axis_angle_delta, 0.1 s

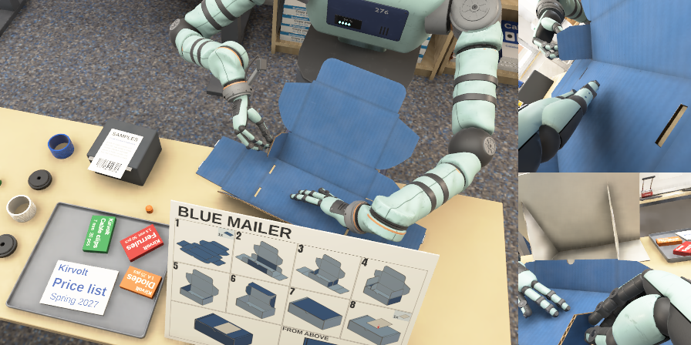R 506 -123 842, 12 82 -56, 99 -15 0, 3, tips 13 32 105, 18 47 106, 4 47 105. L 610 55 760, 2 -13 -99, 33 94 -12, 25, tips 47 -88 62, 22 -120 81, 4 -129 85. Base. Camera 1126 69 1717, -52 -17 -84, -34 94 2

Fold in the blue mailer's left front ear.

right position: -0.8 -2.3 -1.0; rotation: -0.47 0.87 -0.17 0.1; gripper: 0.3; thumb: 0.0 0.0 0.0; index: 0.0 0.0 0.0; middle: 0.0 0.0 0.0
left position: 0.0 0.2 -1.0; rotation: 0.99 -0.16 -0.04 3.2; gripper: 1.0; thumb: 0.0 0.0 0.0; index: 0.0 0.2 0.2; middle: 0.2 2.3 1.8
base: 0.0 0.0 0.0
